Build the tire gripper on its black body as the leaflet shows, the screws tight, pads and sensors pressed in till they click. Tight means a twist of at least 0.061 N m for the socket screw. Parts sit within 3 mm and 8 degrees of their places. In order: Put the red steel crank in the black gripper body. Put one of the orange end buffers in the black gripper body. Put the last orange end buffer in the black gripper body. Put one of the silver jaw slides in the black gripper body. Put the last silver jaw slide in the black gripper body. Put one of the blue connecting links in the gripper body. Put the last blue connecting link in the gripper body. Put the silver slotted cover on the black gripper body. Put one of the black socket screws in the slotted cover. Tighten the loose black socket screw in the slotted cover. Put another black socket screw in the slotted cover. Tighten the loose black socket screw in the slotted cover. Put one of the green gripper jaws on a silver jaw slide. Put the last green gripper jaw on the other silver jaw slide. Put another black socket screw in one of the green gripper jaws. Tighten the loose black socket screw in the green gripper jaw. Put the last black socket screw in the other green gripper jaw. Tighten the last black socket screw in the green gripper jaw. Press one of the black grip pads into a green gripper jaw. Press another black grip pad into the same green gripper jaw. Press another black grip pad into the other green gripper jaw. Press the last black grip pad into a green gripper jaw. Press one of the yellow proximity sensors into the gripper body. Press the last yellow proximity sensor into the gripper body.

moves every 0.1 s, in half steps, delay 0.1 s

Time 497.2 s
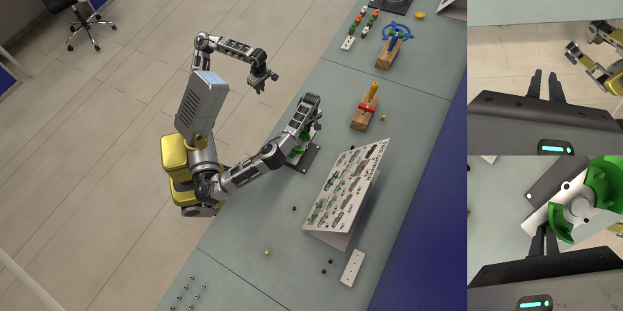C561 R546802436501600499405500469007e502750379 L496785486499600500424500435016e437738526

R499504501501614499500
R499504501503606500500
R499504501503566500500
R499504501501524501500
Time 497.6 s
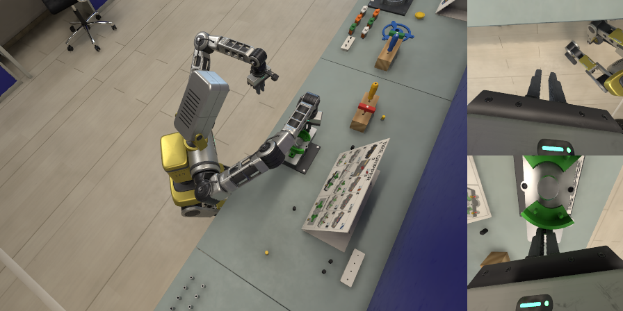C561 R546802436501600500407501538007e501748379 L496785486499600500424500435016e437738526

hold
hold
R499504501500500500514
R499504501500500500509
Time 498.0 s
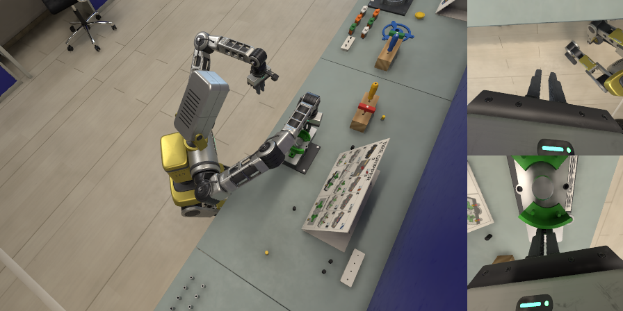C561 R546803436501600500408501540020e501748379 L496785486499600500424500435016e437738526

hold
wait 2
R501502501500498500505
hold
hold
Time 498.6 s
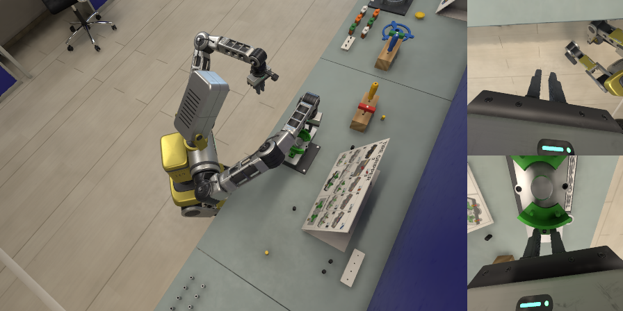C561 R546803437501600500408501539015e501748380 L496785486499600500424500435016e437738526

R501498499
R501476499
R501454499500492500500
R500462500500454500500
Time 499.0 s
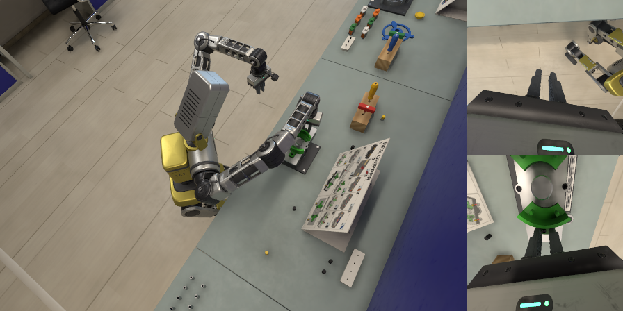C561 R546798436501600500407501537015e500747380 L496785486499600500424500435016e437738526

R500486500500412500500
R501500499499390501500
R501500499499386501500
R500500500500386500500
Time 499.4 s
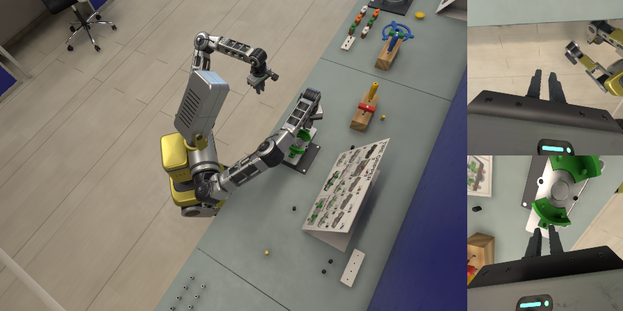C561 R546796436500600500403500476015e501748380 L496785486499600500424500435016e437738526

R500500500500386500500
R500500500500388500500e501502499
R501500501500388500500
R500500500500386500500
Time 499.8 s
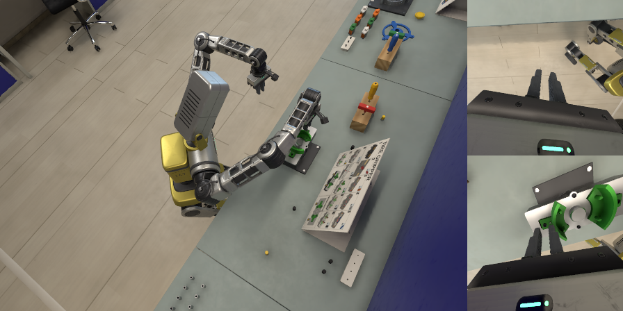C561 R546796436500600500452500412015e502749380 L496785486499600500424500435016e437738526

R500502500500386500500
R500502500500386500500
R500500500500386500500
R500500500500386500500
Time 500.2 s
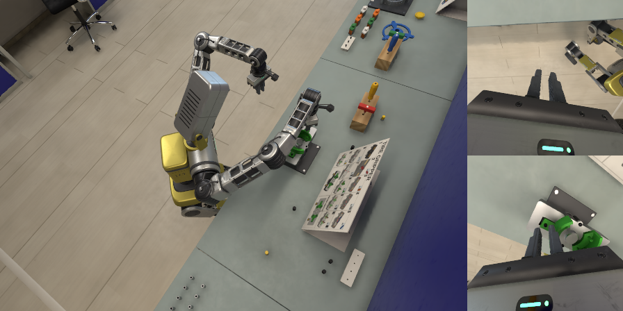C561 R546796436500600500534500406015e503751379 L496785486499600500424500435016e437738526

R500500500500388500500
R500500500500388500500
R500500500499386501500
R500500500499386499500
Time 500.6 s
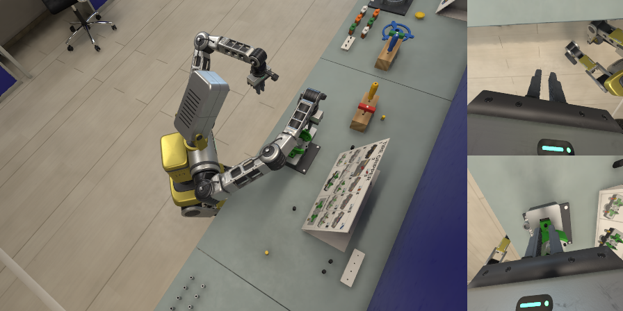C561 R546796436500600500592500462015e503753379 L496785486499600500424500435016e437738526

R500500500500386500500
R500500500500386500500
R500500500500388500500
R500500500500388500500
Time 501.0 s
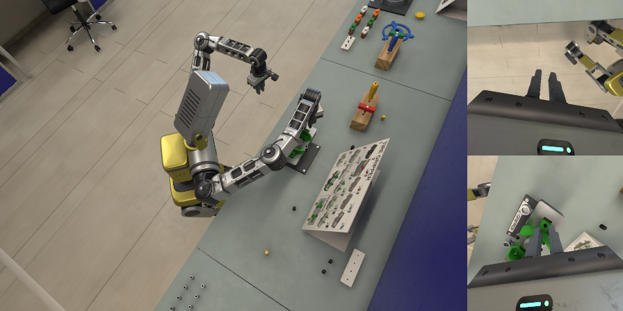C561 R546796437501600500590499544015e504754379 L496785486499600500424500435016e437738526

R500500500499386501500
R500500500499386501500
R500500500500386500500
R500500500500386500500
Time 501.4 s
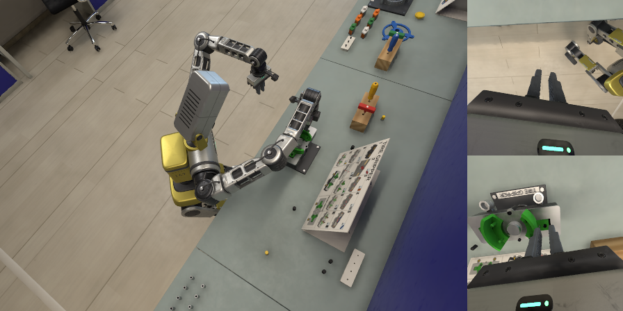C561 R546796437500600500528500596015e504755379 L496785486499600500424500435016e437738526

R500500500500386500500e500498500
R500500500500388500500
R500500500500394500500
R500502500500432500500
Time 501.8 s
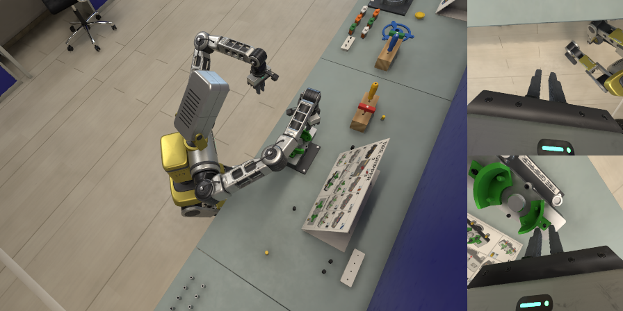C561 R546796436500600500448500585015e505755379 L496785486499600500424500435016e437738526

hold
hold
hold
hold
R501520499
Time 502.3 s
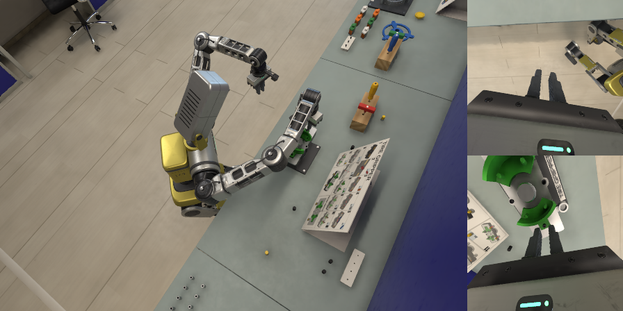C561 R546796436500600500432500573015e505756379 L496785486499600500424500435016e437738526

R501536499499500501500
R501532499
R500516500
hold
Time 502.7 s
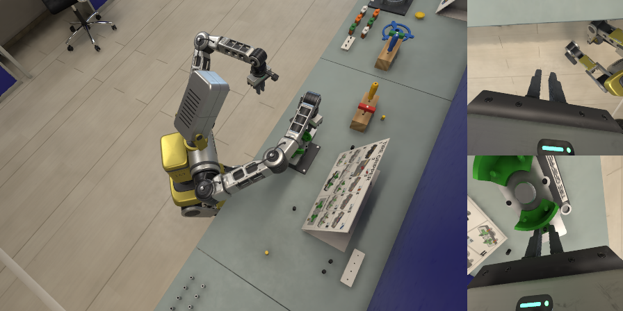C561 R546802436500600500432500573015e506758378 L496785486499600500424500435016e437738526

hold
R500500500500500500485
hold
hold
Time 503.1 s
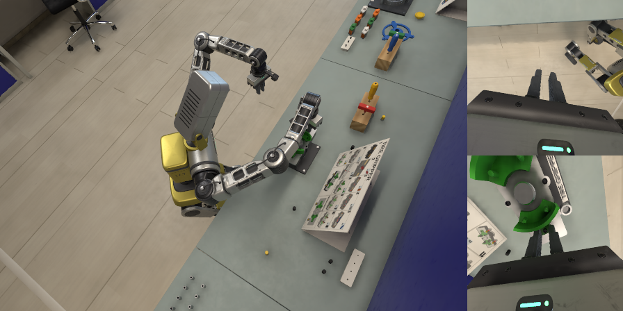C561 R546802436500600500432500573007e506758378 L496785486499600500424500435016e437738526

R500500500
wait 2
R500500500499546499500
R500500500499594499500
R500500500501614499500
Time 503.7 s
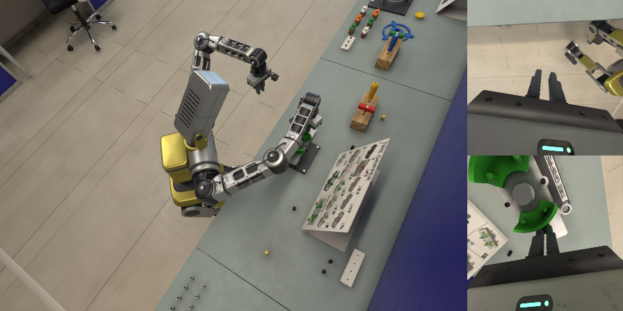C561 R546802436500600499450501587007e506758378 L496785486499600500424500435016e437738526

R500500500501616499500
R500500500500616500500
R500500500500614500500
R500500500500614500500
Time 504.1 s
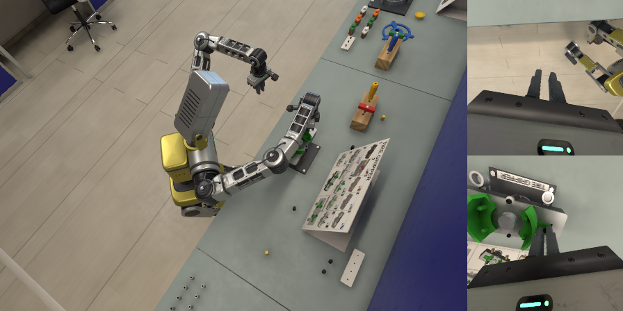C561 R546802436500600499542501591007e505757378 L496785486499600500424500435016e437738526

R500500500500616500500e496488501
R500500500499616499500
R500500500499616499500
R500500500501616499500
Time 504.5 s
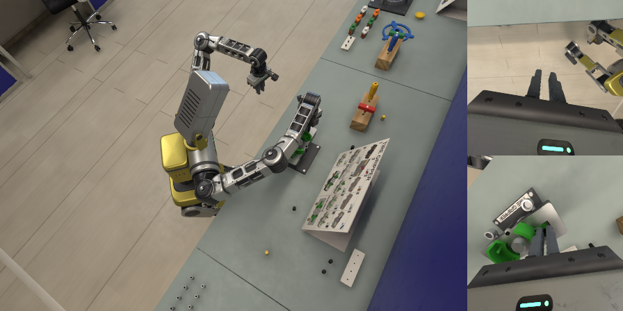C561 R546802436500600499593500538007e505755378 L496785486499600500424500435016e437738526

R500500500501616499500
R500500500500616500500
R500500500500616500500
R500500500500614500500
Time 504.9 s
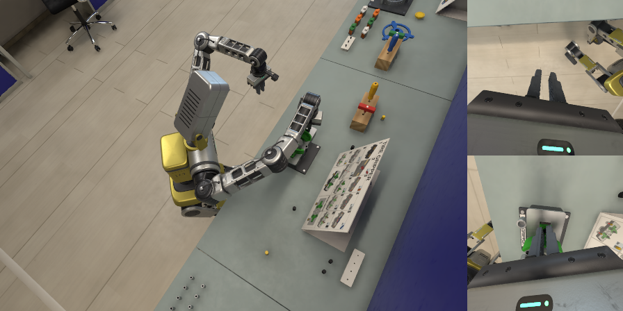C561 R546802436500600500589500455007e504754378 L496785486499600500424500435016e437738526

R500500500500616500500
R500500500499616499500
R500500500499616499500
R500500500499616499500
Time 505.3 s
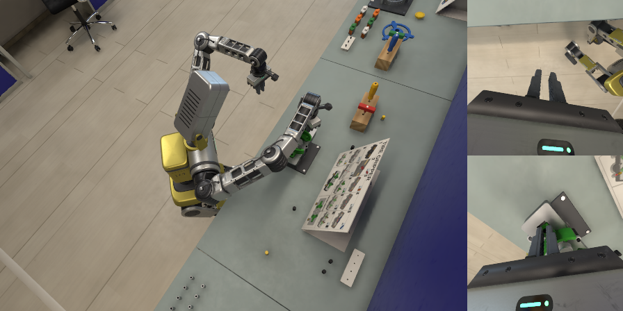C561 R546802436500600499525500403007e504753378 L496785486499600500424500435016e437738526

R500500500500616500500e493486504
R500500500500616500500
R500500500500616500500
R500500500499616499500
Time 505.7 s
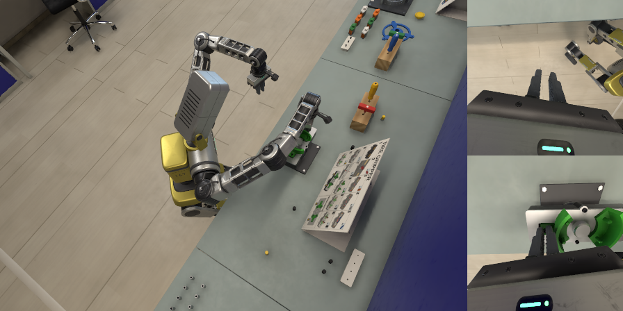C561 R546802436500600500444500417006e503751379 L496785486499600500424500435016e437738526

R500500500499616499500
R500500500500618500500
R500500500500610500500
R500500500500570500500
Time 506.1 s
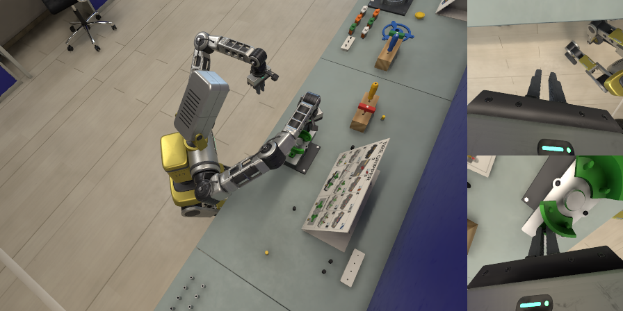C561 R546802436500600500401500487007e502749380 L496785486499600500424500435016e437738526

R500500500500526500500
hold
hold
hold
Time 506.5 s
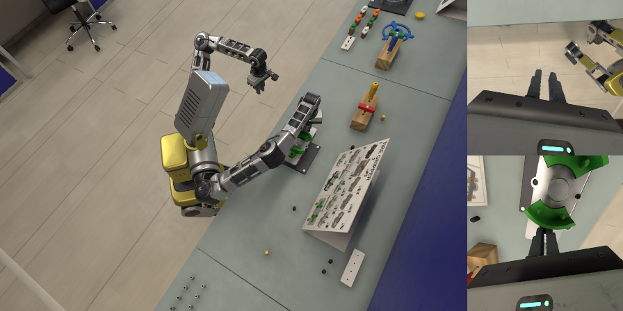C561 R546802436500600499400500508006e502749380 L496785486499600500424500435016e437738526

R501500499500500500514
R501500499500500500510
R500500500
hold
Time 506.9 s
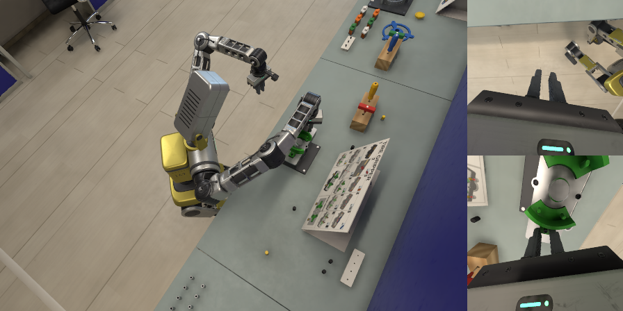C561 R546802436500600499400500508016e502749380 L496785486499600500424500435016e437738526

R499488501
R500462500
R500454500500478500500
R500474500500434500500
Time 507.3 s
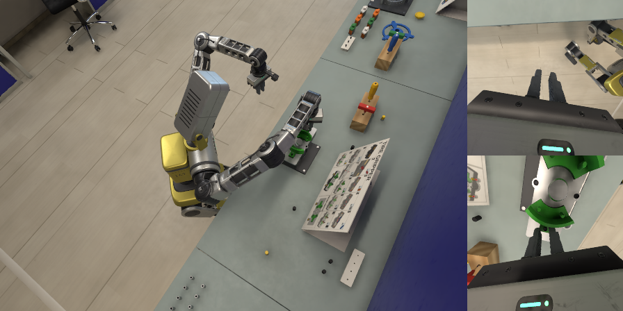C561 R546797436500600500400500507016e500747381 L496785486499600500424500435016e437738526

R500494500500402500500
R500500500500390500500
R500500500500388500500
R500502500500386500500
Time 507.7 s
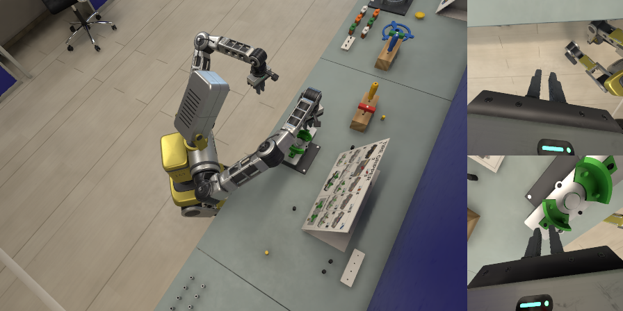C561 R546795436500600500420500440016e501748380 L496785486499600500424500435016e437738526

R500500500500386500500
R500500500499388501500
R500500500499388501500
R501502501500388500500
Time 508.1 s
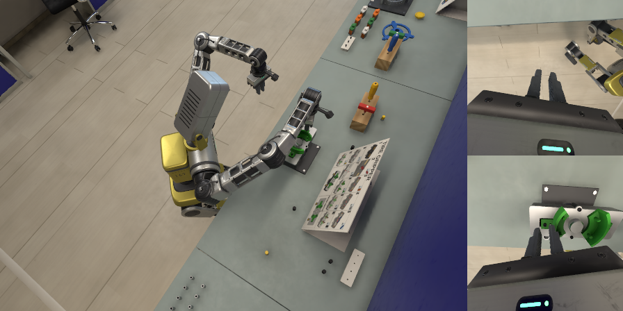C561 R546795436500600499490499400016e502750380 L496785486499600500424500435016e437738526

R500500500500388500500
R500500500500386500500
R500500500500386500500
R500500500501388501500
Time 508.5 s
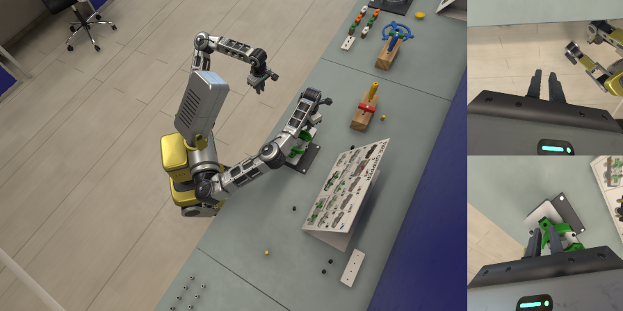C561 R546795436500600499568499426016e503752380 L496785486499600500424500435016e437738526

R500500500500388500500e501500499
R500500500500388500500
R500500500499388501500
R500500500499386501500
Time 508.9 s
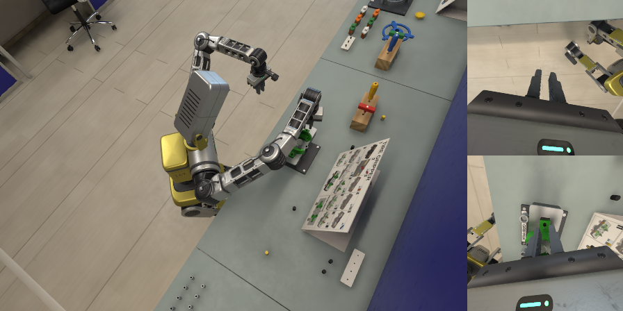C561 R546795436500600500600500500016e503753380 L496785486499600500424500435016e437738526

R500500500500386500500
R500500500500388500500
R500500500500388500500
R499500501499388501500
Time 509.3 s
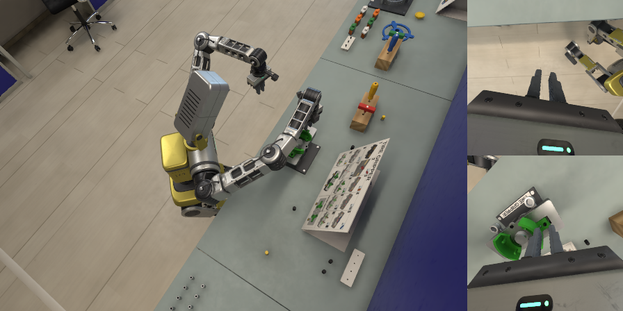C561 R546795436501600500567500574016e504754379 L496785486499600500424500435016e437738526

R500500500499388501500
R500500500499386501500
R500500500500386500500
R500500500501388501500
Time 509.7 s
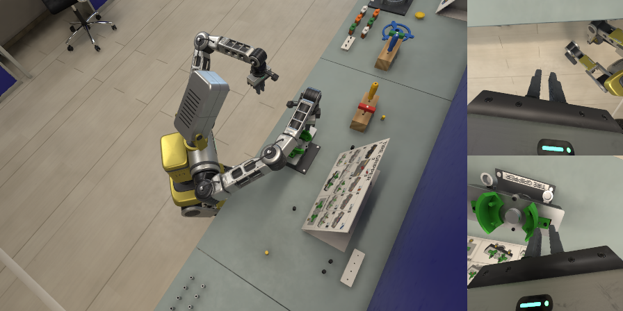C561 R546795436500600499490501600016e504755379 L496785486499600500424500435016e437738526

R500500500500408500500
R500500500500452500500
R500512500500486500500
R500534500
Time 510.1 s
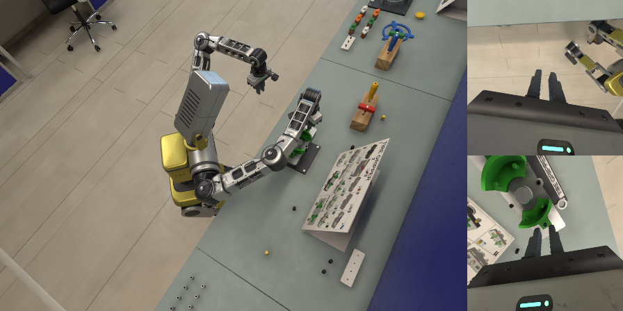C561 R546795436500600500442500581016e505756379 L496785486499600500424500435016e437738526

R500542500
R501528499
R500510500
hold
